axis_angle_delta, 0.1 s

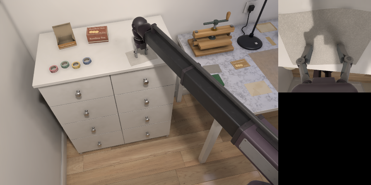R 500 908 959, 0 0 -100, 84 -54 0, 48. Camera -266 364 1794, 50 38 -78, 55 -83 -5

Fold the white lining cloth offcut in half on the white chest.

position: 0.0 0.1 -0.1; rotation: 0.96 -0.28 0.04 0.1; gripper: 4.3
